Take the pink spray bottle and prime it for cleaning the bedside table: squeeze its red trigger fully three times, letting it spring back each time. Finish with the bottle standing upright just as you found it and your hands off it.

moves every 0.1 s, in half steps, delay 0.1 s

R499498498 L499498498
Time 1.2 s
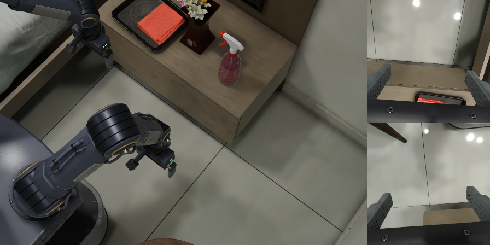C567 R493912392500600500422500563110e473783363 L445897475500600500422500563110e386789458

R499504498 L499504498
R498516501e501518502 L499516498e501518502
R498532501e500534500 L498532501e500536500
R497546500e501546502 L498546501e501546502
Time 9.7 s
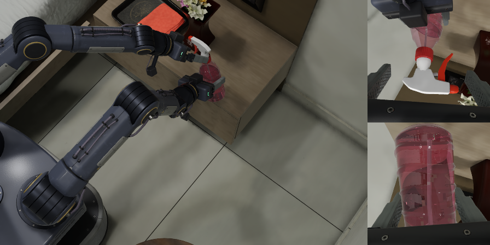C567 R541934478561544566421535550070e481841407 L523901481568569524438536569110e412832449

hold
L497496500
hold
hold
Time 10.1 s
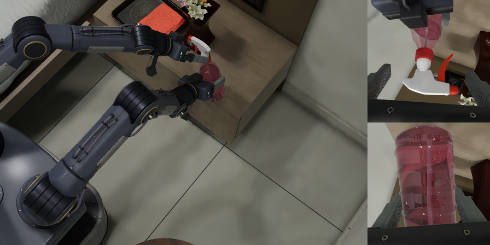C567 R541934478561544566421535550070e481841407 L523901481568569524438537570110e412832450

hold
L497496500
hold
hold
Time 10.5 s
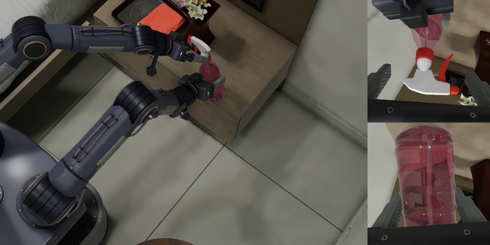C567 R541934478561544566421535550070e481841407 L523901481568569524438537570110e412832450

hold
R498496501 L514518507
L533538515
L541550518
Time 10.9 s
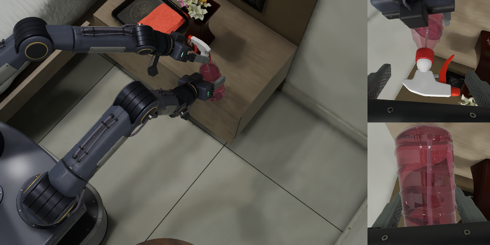C567 R541934479561544566421535550070e481841407 L526905483568569524438537569110e415838451

R499494498 L538538515
R499494498500502497500 L529526510
L519518505
L510508502
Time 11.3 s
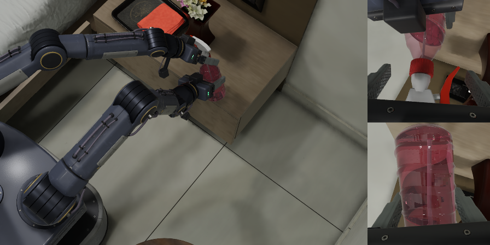C567 R541934479562543566421536550070e480841408 L533912485568569524438537570110e420851451

L501500502
hold
hold
L497498500501498502460
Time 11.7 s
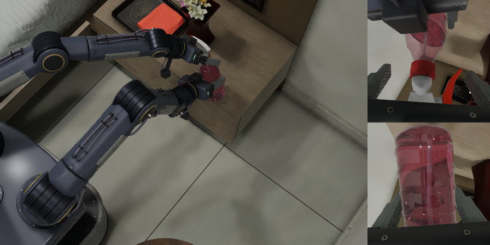C567 R541934479562543566421536550070e480841408 L534912485568569524438537570110e420852451

L497498500501498502460
L499498498500500500460
L497498500500500500460
L499496498499500498460
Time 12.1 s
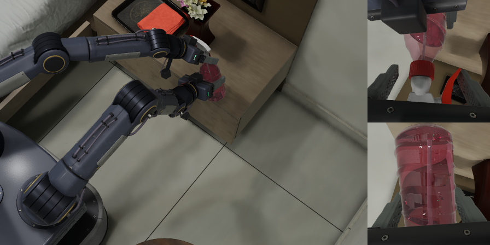C567 R542934478562543566421535551070e481841407 L533913486567570525437536569074e421852450

L499494496500500497463
hold
hold
hold
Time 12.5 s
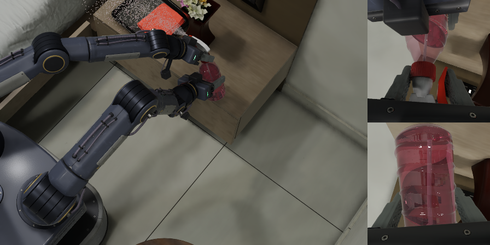C567 R541934479562543566421536550070e480841408 L534912485568569525438537569049e421852450

hold
L497496500500500500540
L497496500500500500540
L497496500500500500540
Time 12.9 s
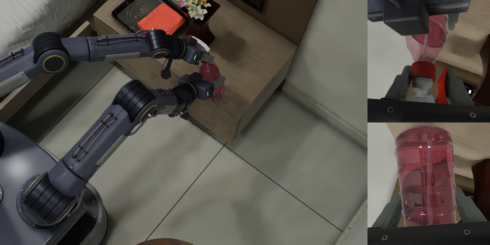C567 R542934478562543566421536551070e480841408 L534913485568570525437536569057e421852450

R496496501500498500500 L499494498502502499540
L499496496502502499528
hold
hold
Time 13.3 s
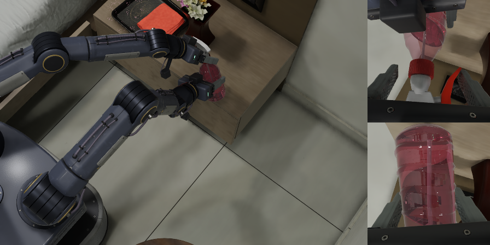C567 R541934479561543566421535550070e481841407 L534912485568569525438536570098e420851450

L499498498
hold
hold
hold
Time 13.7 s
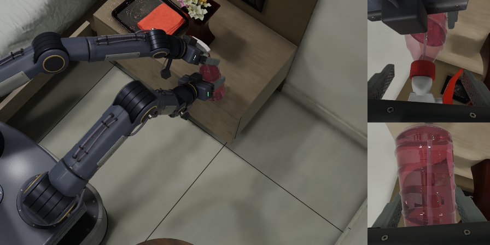C567 R541934479561543566421535550070e481841407 L534912485568569525438536570100e420852450

L497498500500500500460
L497496500500500500460
L497496500500500500460
hold
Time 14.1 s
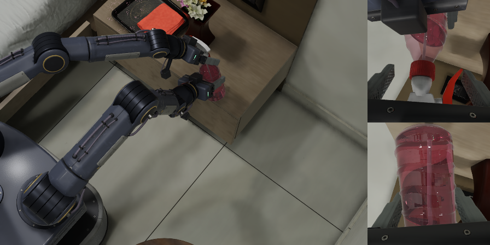C567 R541934479561543566421535550070e481841407 L534912485568569525438536570092e420852450

L497498500500500500460
L499496496500500500460
L500494497499500498473
hold
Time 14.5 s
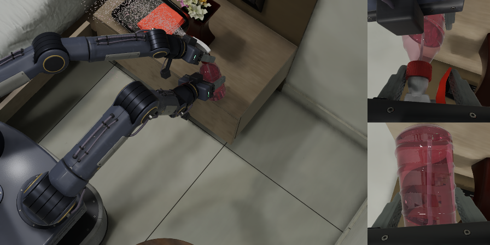C567 R541934479561543567421535550070e481841407 L534912485567570525438536569059e421852450

hold
hold
hold
L496496501
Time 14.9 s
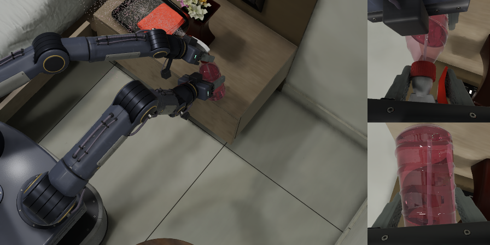C567 R541934479561543566421536550070e481841407 L534912485568569524438537569049e421852450

hold
hold
L496496501502500499540
L496496501502500499540
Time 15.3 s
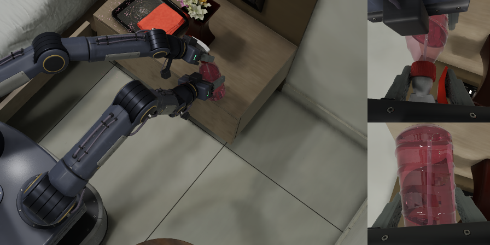C567 R541934479561543566421536550070e481841408 L534912485568569524438537569048e420852451

L496496501501500502540
L498496501501500502540
L498496501500500500540
L499496496499500498535
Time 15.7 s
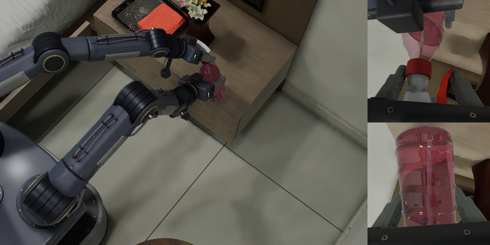C567 R542934478561544566421535550070e481841407 L534912486568569525438536569079e420852451

L498500494500500500500
hold
hold
hold
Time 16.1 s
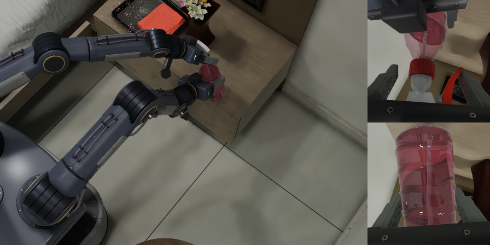C567 R541934478561543566421535550070e481841407 L534912485567569525438536569089e421852450

hold
hold
hold
hold
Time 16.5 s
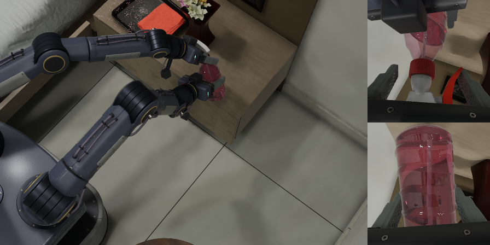C567 R541934479561543566421535550070e481841407 L534912485567570525438536569100e421852450

L497496500
hold
hold
hold
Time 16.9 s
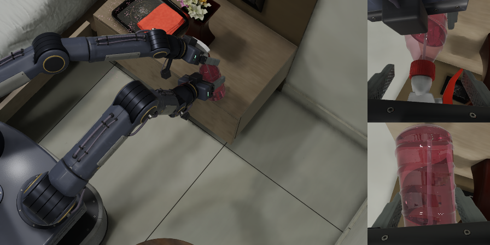C567 R541934479561543566421535550070e481841407 L534912485567570525438536569100e421852450

L497498500500500500460
L497498500500500500460
L497498500500500500460
hold
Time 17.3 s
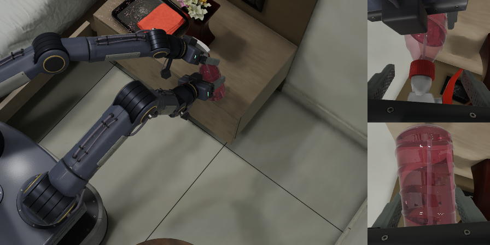C567 R541934479561543566421535550070e481841407 L534912485567570525437536569085e421852450

L499496498500500497460
L500494497500500497466
hold
hold
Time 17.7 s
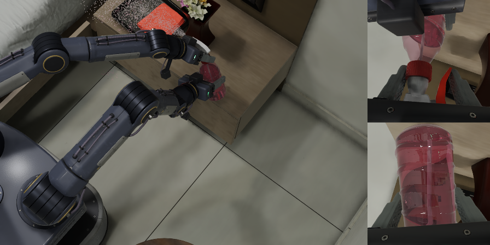C567 R541934479561543566421535550070e481841407 L534913485567569525437536569061e421852450

hold
hold
L496496501500500500500
hold
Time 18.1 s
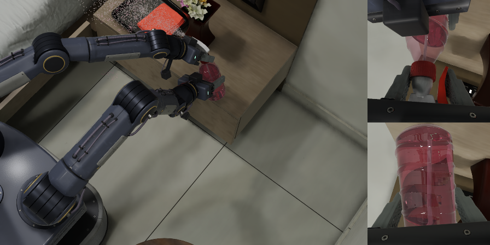C567 R541934479561543566421535550070e481841407 L534912485568569525438536569049e421852450

hold
hold
L497496503500500500540
L497496503500500500540
